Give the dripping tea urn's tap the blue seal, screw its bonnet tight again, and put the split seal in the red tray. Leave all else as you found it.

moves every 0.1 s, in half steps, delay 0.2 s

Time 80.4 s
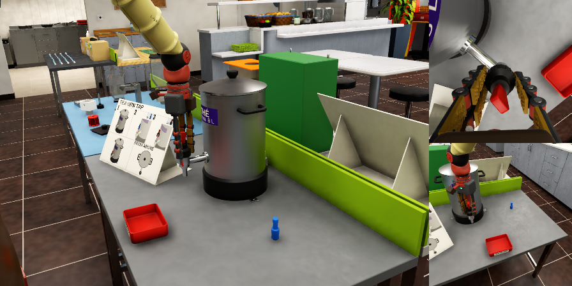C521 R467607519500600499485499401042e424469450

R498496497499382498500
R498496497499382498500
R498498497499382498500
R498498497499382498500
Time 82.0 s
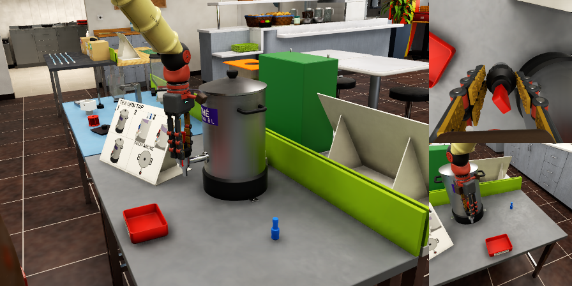C521 R466607519500600499550501587053e423469450

R502496499
hold
hold
hold
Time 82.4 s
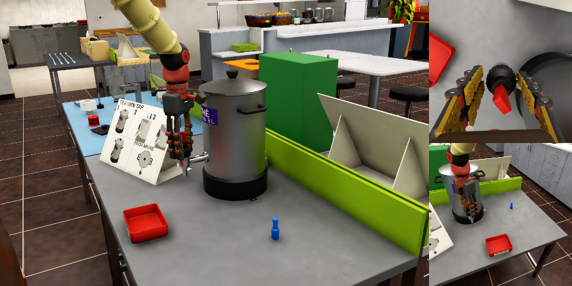C521 R466607519500600500550500586054e423469450

hold
hold
R500494496
R499492494
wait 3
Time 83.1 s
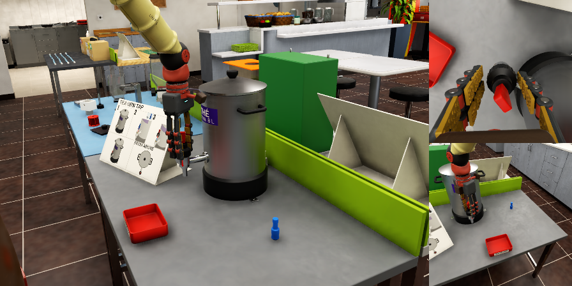C521 R466606519500600500550500586054e423468450

R501496497501546502500
R501496497501592502500
R501496497501616502500
R498496497501616502500
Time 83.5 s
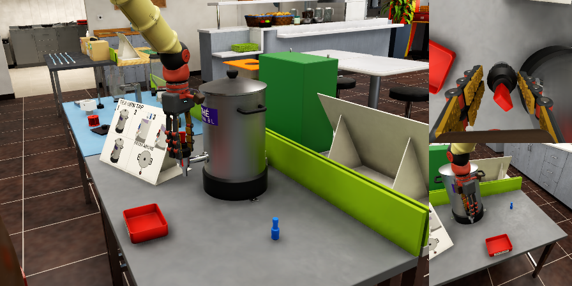C521 R466606519500600500574500567054e424469449

R498496497501616502500
R498498497500618500500
R501498497500618500500
R501496497503616501500
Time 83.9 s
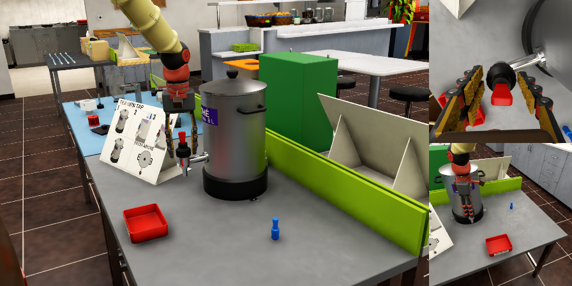C521 R466606519500600500599500490054e423469449

R501494497503616501500
R498494497501618502500
R498496497501618502500
R499496498501616502500
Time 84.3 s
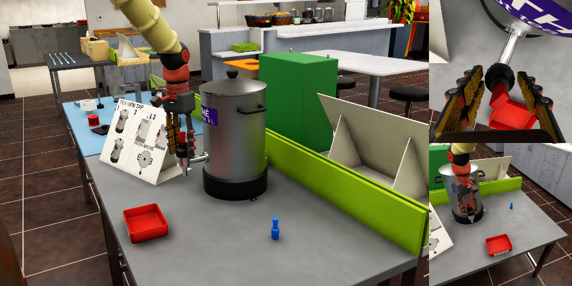C521 R466606519500600500559500419054e423469449

R501496497501616502500
R501496497501616502500
R500496496501618502500
R498496497503618501500
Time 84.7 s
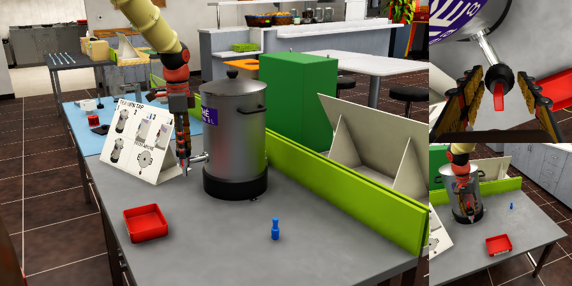C521 R466606519500600500480500402054e423469449

R498496497502616499500
R498498497501616502500
R499496498501616502500
R501496497501612502460
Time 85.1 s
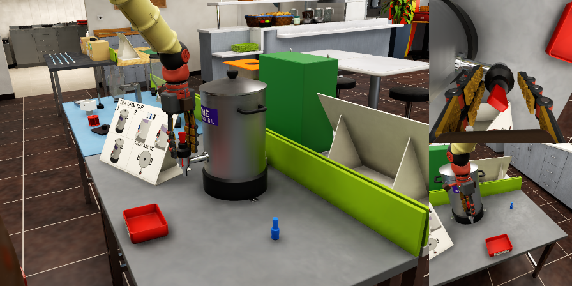C521 R466606519500600500414500449054e423469449

R500494500500588500460
R500492500500558500460
R500494500502526499500
R499496498502508499500
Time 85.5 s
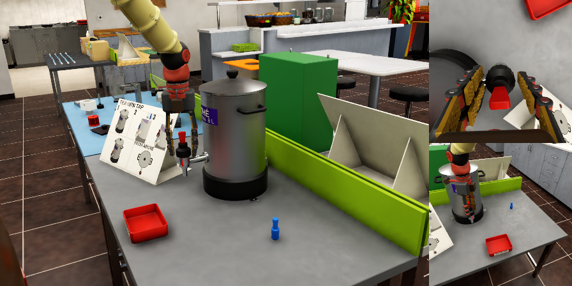C521 R466606519500600499401500511054e423469450

hold
R501494497500492500460
R498496497500454500490
R498496497500412500490
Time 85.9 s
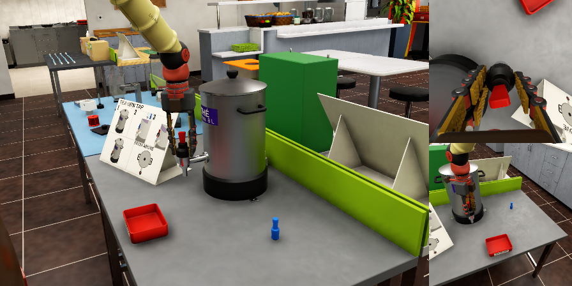C521 R466606519500600500401500512042e423469449

R498496497500388500490
R498496497499382498500
R498496497499382498500
R499496498499382498500
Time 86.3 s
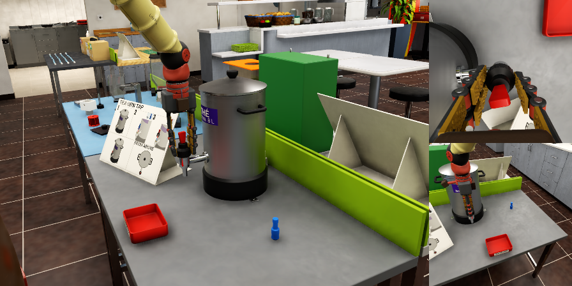C521 R466606519500600500417500445042e423469449

R501496497499382498500
R501496497499384498500
R499496498499384498500
R499496498499382498500
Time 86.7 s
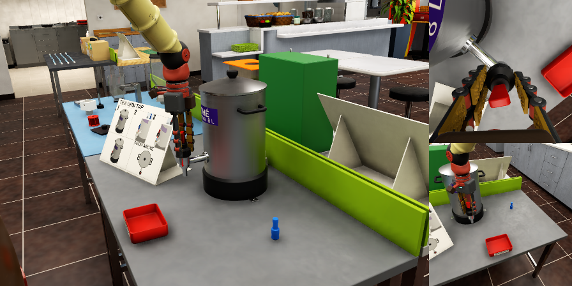C521 R466606519500600500485500401042e423469449

R499496498499382498500
R499496498499382498500
R499496498498382497500
R499496498498382497500
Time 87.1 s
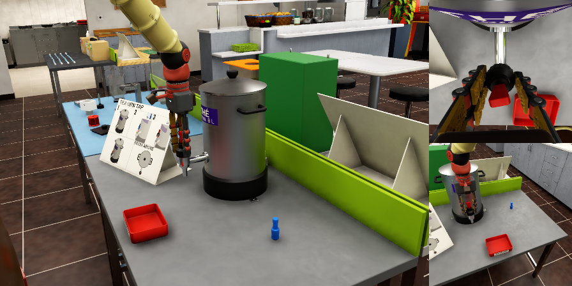C521 R466606519499600501564501423042e423469449

R499496498498384497500
R499496498498384497500
R499496498500382496500
R497498499501382497500
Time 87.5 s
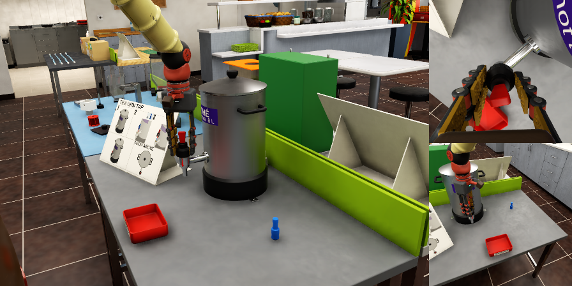C521 R467606519499600500600501495042e423470449

R497498499501382497500
R497498499501388497514
R497496499501412497512
R496496498501444497500
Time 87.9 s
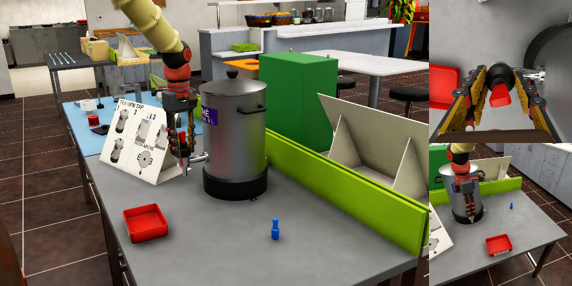C521 R467605519499600499571501570042e423470449

R496496498501472497500
hold
hold
hold
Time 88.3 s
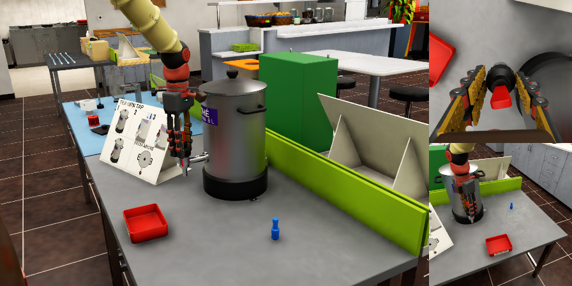C521 R466606519500600499550501587053e423470449

hold
Re508504509
Re508504509
Re508504509
Re508504509
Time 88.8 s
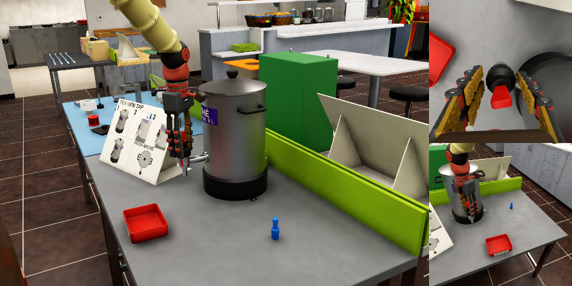C521 R466605519500600499550500586054e423469449

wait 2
R501496497503546501500
R501496497503592501500
R500496496501616502500
R498496497501616502500
R499496498501618502500
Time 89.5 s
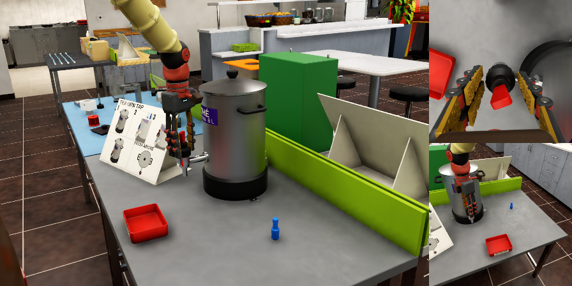C521 R466605519500600500581500559054e423469449

R499496498501618502500
R500496496501618502500
R500496496501616502500
R500496496501616502500
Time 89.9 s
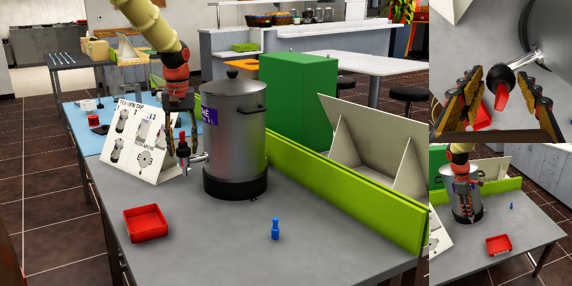C521 R466605519500600500598500479054e423469449

R500496496501616502500
R500496496501618502500
R499496498501618502500
R499496498501616502500
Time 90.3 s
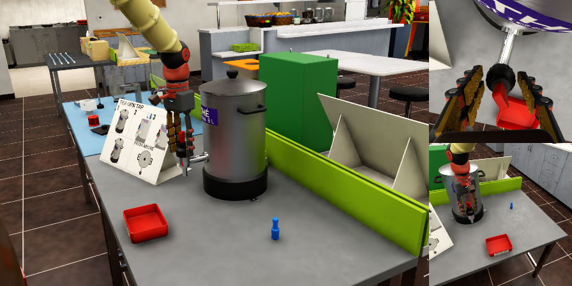C521 R466605519500600500550500414054e423469449

R499496498501616502500
R500496496500616500500
R500496496500618500500
R499496498503618501500
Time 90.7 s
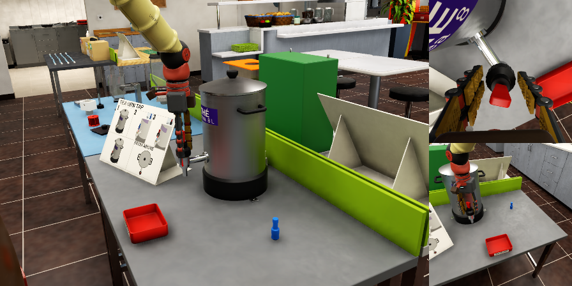C521 R466605519500600500469500405054e423470449

R499496498503616501500
R500496496501616502500
R501496497501612502460
R501496497502586499460
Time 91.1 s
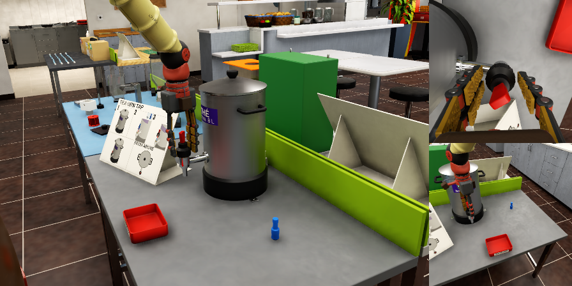C521 R466606519500600500409500459054e423470449

R499496498502556499460
R499496498500528500500
R499494498500510500460
R500496496500500500460
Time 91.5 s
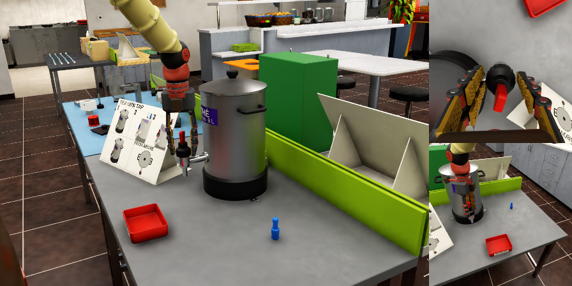C521 R466606519500600500401500513045e423470449

R500496496500492500490
R500496496500454500490
R498496497500410500490
R498496497499386498500
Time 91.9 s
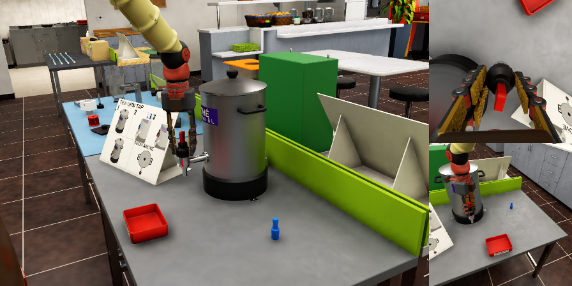C521 R467605519500600500400500510042e423470449

R500496496499384498500
R501496497499384498500
R501496497499382498500
R501496497501382497500
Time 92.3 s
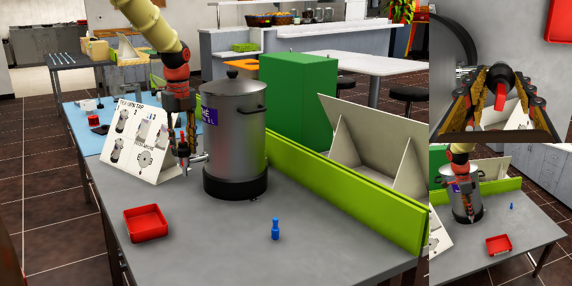C521 R466605519499600500423500436042e423470448

R501496497501382497500
R501496497501384497500
R501496497501384497500
R501496497501382497500
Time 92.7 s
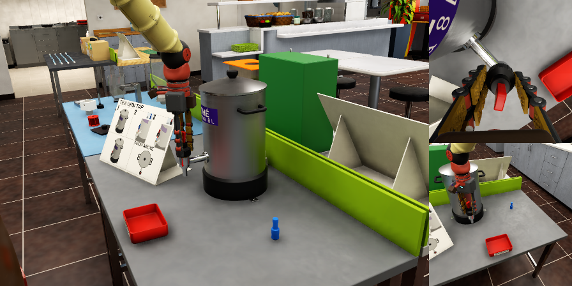C521 R466605519499600500496500400042e423470448

R501496497501382497500
R499496498501382497500
R499498498501384497500
R499498498499384498500
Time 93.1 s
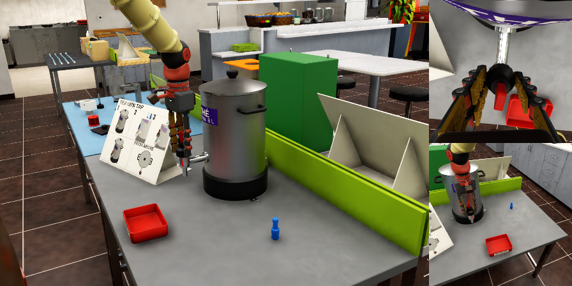C521 R466605519499600500571501430042e423470448

R499498498498382497500
R499498498500382496500
R499498498500382496500
R499498498500382496500
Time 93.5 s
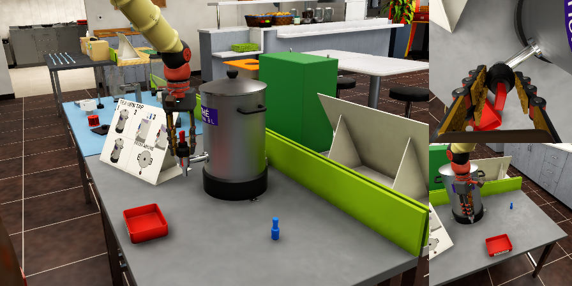C521 R467605519499600500600501506042e423471448

R499498498500388496514
R499496498502414496512
R499496498502444496500
R499496498502472496500
